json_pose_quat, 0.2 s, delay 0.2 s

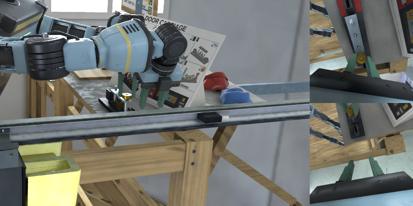R 594 -198 108, -18 33 -93, 88 48 0, 45. L 507 -41 81, 0 0 -100, 100 4 0, 29. Base. Camera 674 -1553 555, -5 95 -31, 99 8 8
{"right": {"position": [0.594, -0.198, 0.108], "rotation": [0.164, -0.500, -0.845, -0.098], "gripper": 0.045}, "left": {"position": [0.507, -0.041, 0.081], "rotation": [0.000, 0.694, 0.720, 0.002], "gripper": 0.029}, "base": [0.000, 0.000, 0.000]}

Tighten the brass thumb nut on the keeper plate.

{"left": {"rotation": [0.001, 0.759, 0.651, 0.002], "gripper": 0.026}}
